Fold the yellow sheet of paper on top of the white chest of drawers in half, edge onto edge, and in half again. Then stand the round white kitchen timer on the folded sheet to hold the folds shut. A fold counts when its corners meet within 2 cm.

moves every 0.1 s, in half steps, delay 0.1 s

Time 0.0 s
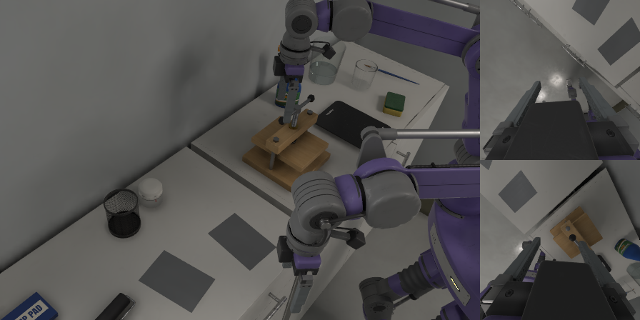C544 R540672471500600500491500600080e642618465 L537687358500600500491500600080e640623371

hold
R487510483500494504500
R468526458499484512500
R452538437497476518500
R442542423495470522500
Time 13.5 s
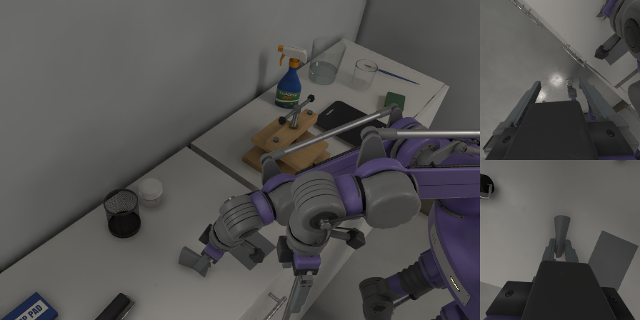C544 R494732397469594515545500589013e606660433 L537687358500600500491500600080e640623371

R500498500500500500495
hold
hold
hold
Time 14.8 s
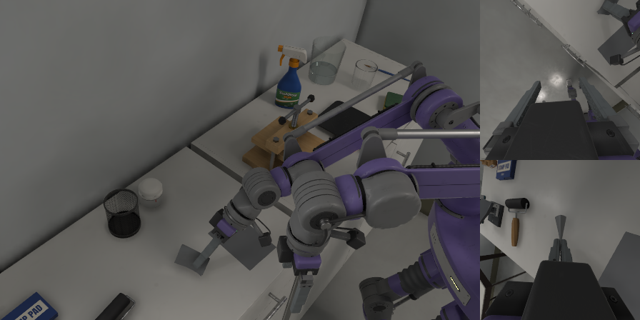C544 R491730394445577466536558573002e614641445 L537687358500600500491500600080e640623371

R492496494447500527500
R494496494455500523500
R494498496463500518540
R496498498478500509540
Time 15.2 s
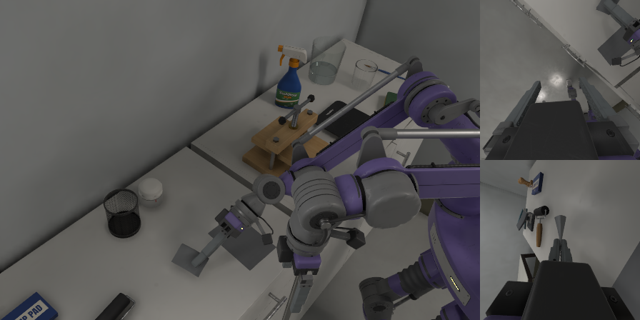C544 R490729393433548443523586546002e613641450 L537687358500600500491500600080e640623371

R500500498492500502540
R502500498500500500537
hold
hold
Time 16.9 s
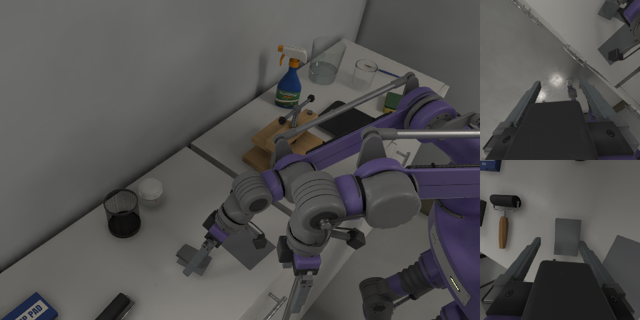C544 R491730395457589489542531585078e611647441 L537687358500600500491500600080e640623371

R502456500528494492500
R500486500
R500500500
hold
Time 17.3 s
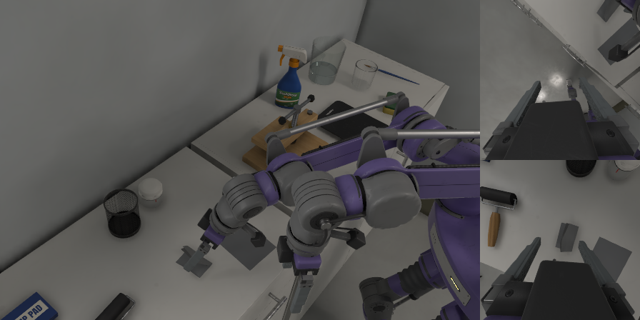C544 R491721396463593507540509591078e608654435 L537687358500600500491500600080e640623371

hold
R481492545506482506500
R461484592515462513500
R453482621515452519500
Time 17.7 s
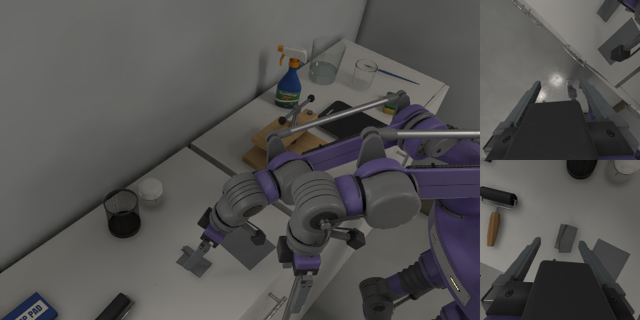C544 R489720399461592507535508593078e608652437 L537687358500600500491500600080e640623371

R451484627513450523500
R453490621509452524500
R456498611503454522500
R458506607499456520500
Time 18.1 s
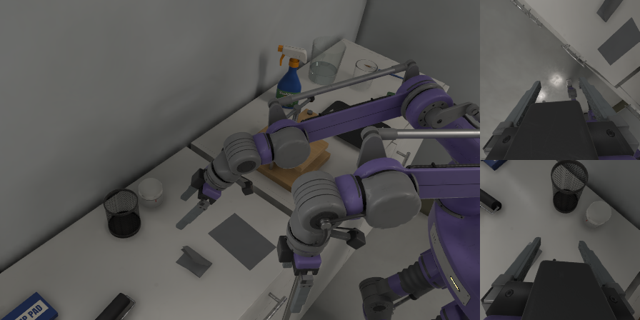C544 R479717426446584498499501600078e611643450 L537687358500600500491500600080e640623371

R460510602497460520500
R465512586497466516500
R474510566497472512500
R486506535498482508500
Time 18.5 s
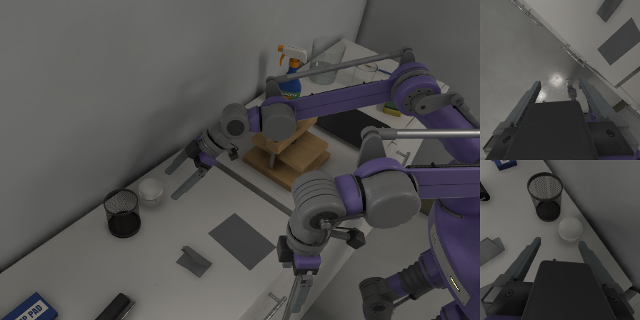C544 R470719447438575480469500595078e609644462 L537687358500600500491500600080e640623371

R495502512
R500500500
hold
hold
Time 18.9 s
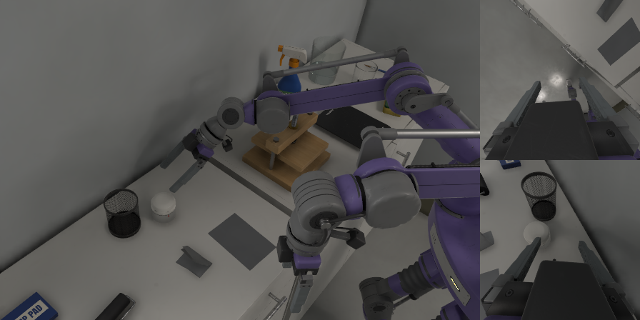C544 R468720452437573474462500592078e607646465 L537687358500600500491500600080e640623371

R500500500
R511496487
R528490468
R541492454
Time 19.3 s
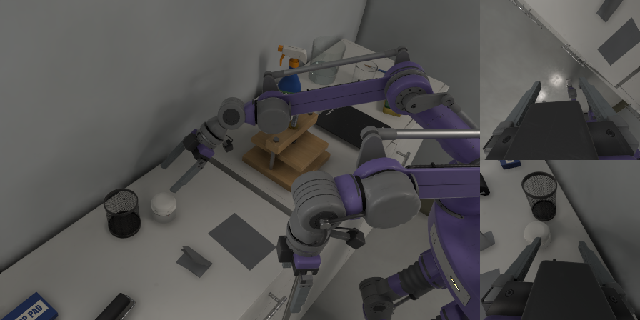C544 R469720451437573474462500592078e608645465 L537687358500600500491500600080e640623371

R545504449
R534510462
R515506483
R504502498
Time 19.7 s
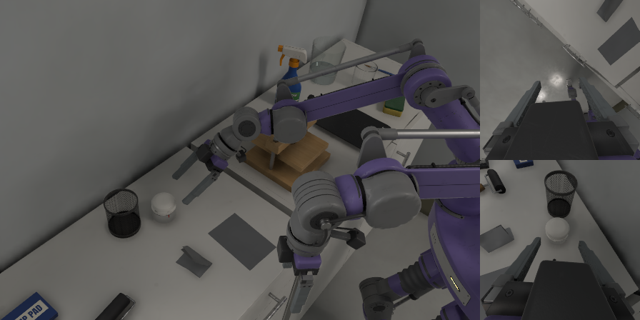C544 R478720442436573474462500592078e614638462 L537687358500600500491500600080e640623371

hold
hold
R479524491
R461546484
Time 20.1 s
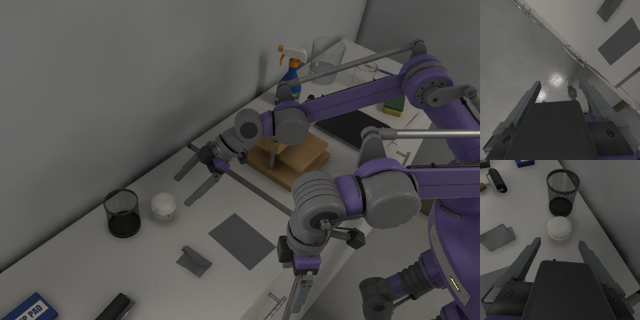C544 R478720441437573474462500592078e614638461 L537687358500600500491500600080e640623371

R455552483
R461544484
R469536486
R475528489
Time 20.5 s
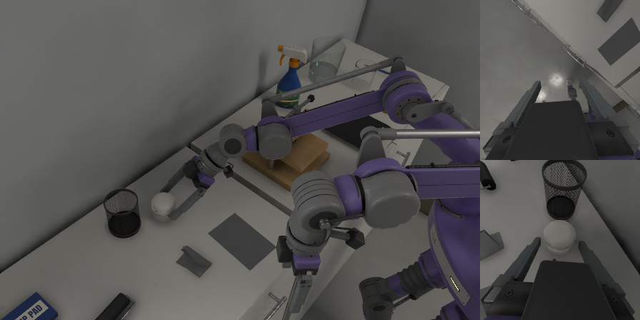C544 R469731437437573474462500592078e606648460 L537687358500600500491500600080e640623371

R486516495
hold
hold
R502500500500500500471
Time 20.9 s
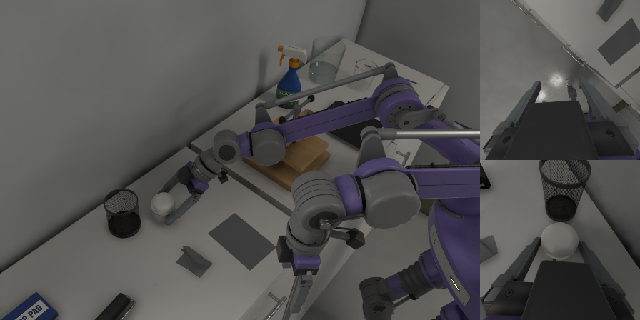C544 R466734436437573474462500592078e603653459 L537687358500600500491500600080e640623371

hold
hold
hold
hold
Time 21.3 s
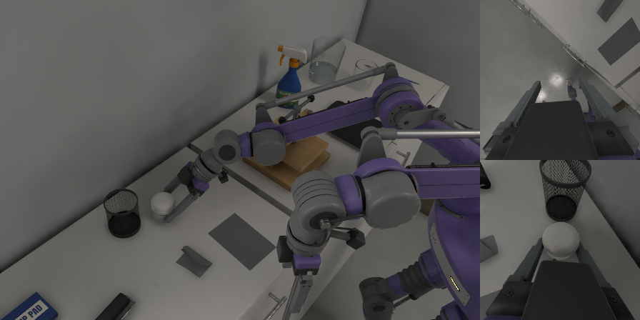C544 R466734436437573474462500592061e603653459 L537687358500600500491500600080e640623371

hold
R506474494
R515448483
R528438468
R538442456
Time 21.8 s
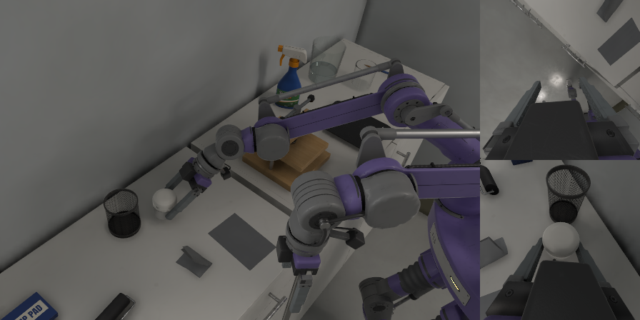C544 R468727434437573474462500592061e605650459 L537687358500600500491500600080e640623371

R553452439
R566462424
R572480420
R568494422
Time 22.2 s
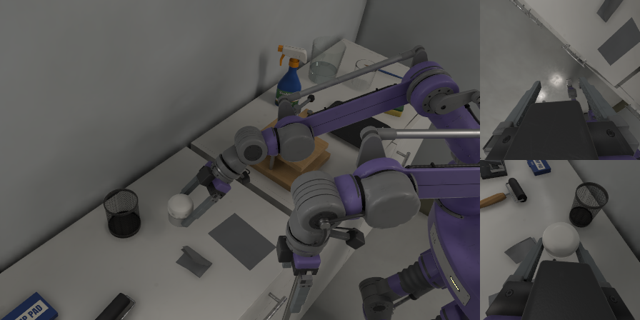C544 R481717420437573474462500593061e615638455 L537687358500600500491500600080e640623371

R558502431
R547506445
R528504468
hold
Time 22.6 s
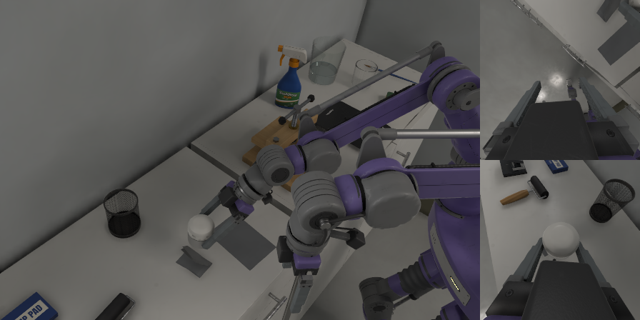C544 R493718406437573474462500593061e622632451 L537687358500600500491500600080e640623371

hold
hold
hold
R493518490
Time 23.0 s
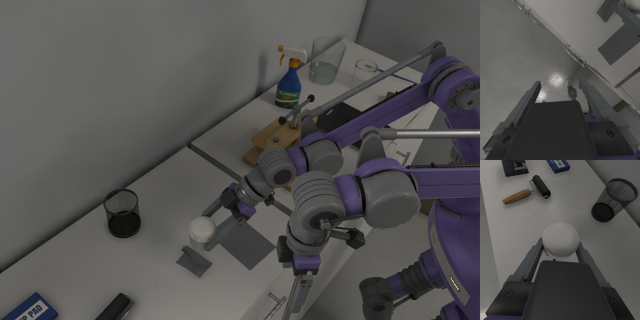C544 R493718406437573474462500592061e623631450 L537687358500600500491500600080e640623371

R485536479
R480544473
R482542473
R487540479
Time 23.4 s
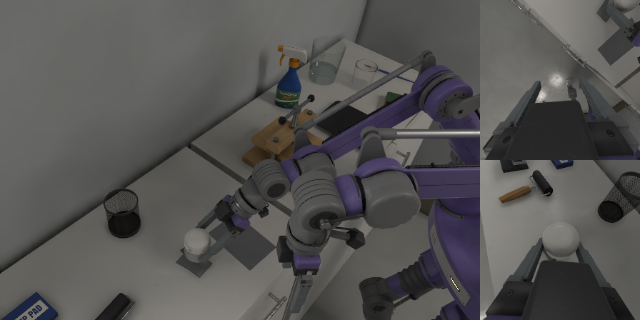C544 R490726401437573474462500592061e618636448 L537687358500600500491500600080e640623371

R491536486
R496526494
R500518498
hold
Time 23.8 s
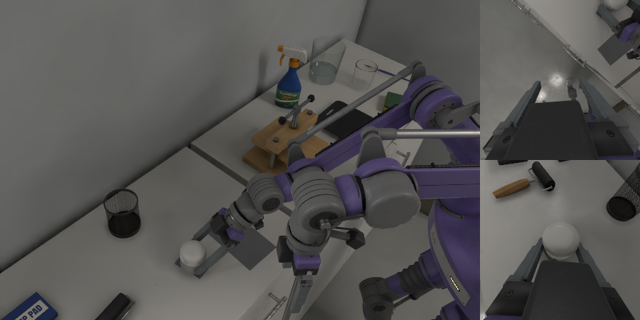C544 R488733399437573474462500592061e614641446 L537687358500600500491500600080e640623371

hold
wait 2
R500502500500500500519
hold
hold
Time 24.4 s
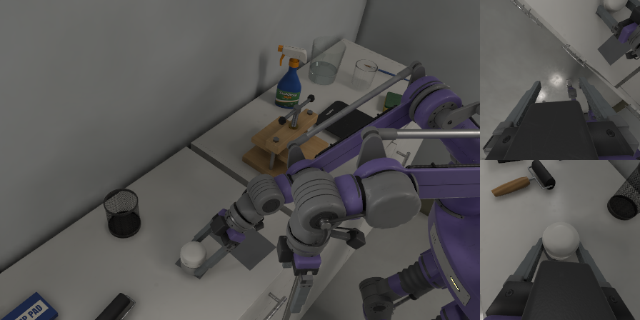C544 R488734399437573474462500592065e614641446 L537687358500600500491500600080e640623371

hold
hold
hold
R510488503
R529466512
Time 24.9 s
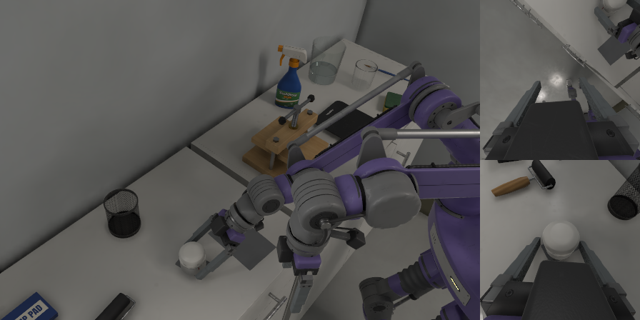C544 R488734399437573474462500592080e614641445 L537687358500600500491500600080e640623371

R547442519
R555420523
R557406523
R553400521
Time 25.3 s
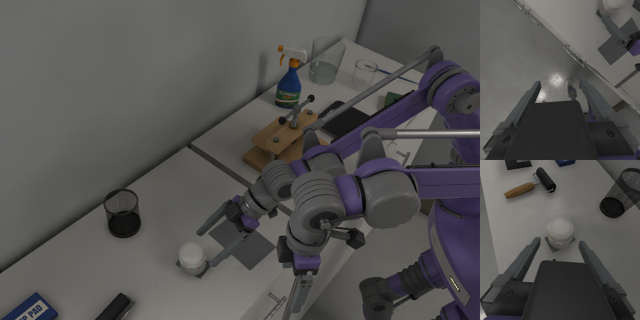C544 R497722402437573474462500592080e624631449 L537687358500600500491500600080e640623371

R539422516
R518464507
hold
hold
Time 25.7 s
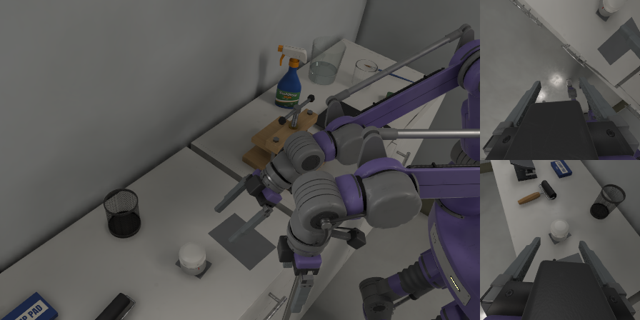C544 R506706406437573474462500592080e636622454 L537687358500600500491500600080e640623371

hold
hold
hold
R500500500
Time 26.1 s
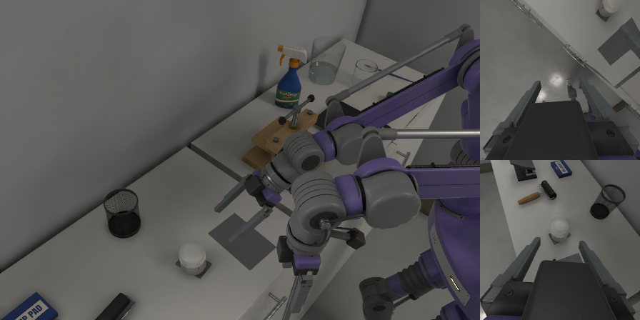C544 R506706406437573474462500592080e636622454 L537687358500600500491500600080e640623371

hold
hold
hold
hold
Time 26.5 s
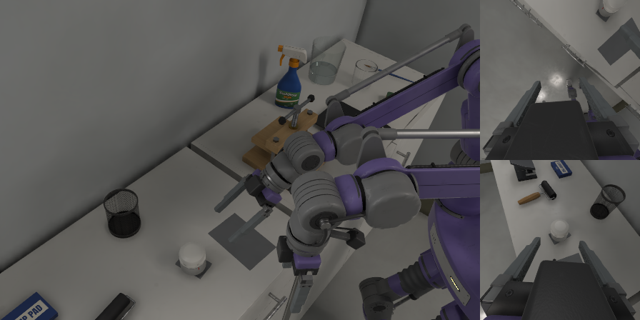C544 R506706406437573474462500592080e636622454 L537687358500600500491500600080e640623371

hold
hold
hold
hold
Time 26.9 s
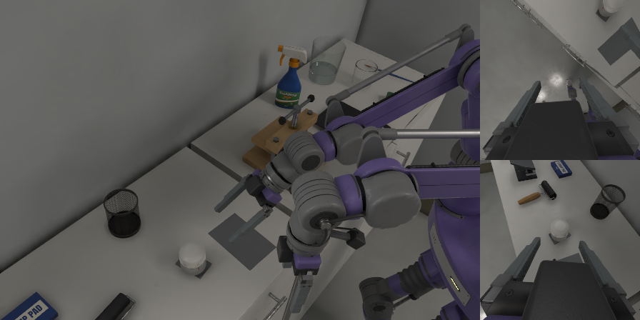C544 R506706406437573474462500592080e636622454 L537687358500600500491500600080e640623371

done
